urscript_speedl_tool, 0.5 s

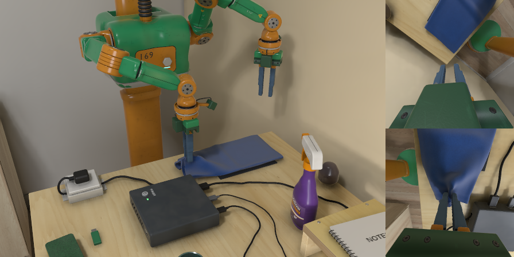R -25 632 963, 1 100 -1, 40 -1 -92, 9. L 226 505 1140, 0 100 1, -93 0 36, 20. Camera 1420, -1 49 87, 100 2 0

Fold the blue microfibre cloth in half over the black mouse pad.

speedl(in_tool([-0.001, 0.001, -0.005, 0.00, 0.00, 0.00]), a=5) # right
rq_move(128) # right
speedl(in_tool([0.008, 0.002, 0.049, -0.01, 0.00, 0.37]), a=5) # left
rq_move(191) # left
